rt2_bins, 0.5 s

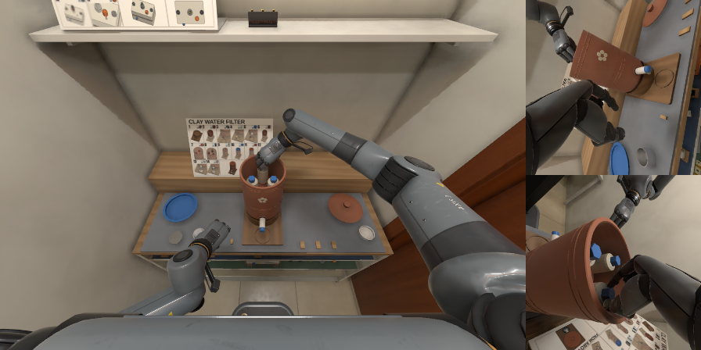R 638 1 337, 33 38 -86, -71 70 3, 9, tips 16 28 123, 25 63 125, 6 44 71, -13 41 63. L 365 164 253, 34 30 -89, -81 58 -11, 20, tips 17 -21 124, 26 -72 125, 6 -44 74, -13 -40 66. Base. Head 0 50. Camera 128 0 875, 64 0 -77, 0 -100 0

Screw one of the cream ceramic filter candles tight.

0 129 128 129 128 128 103 255 128 129 128 128 127 127 128 128 125 128 128 125 128 128 128 128 128 128 201 128 128 128 128 128 128 128 128 128 128 128 128 128 128 128 128 128
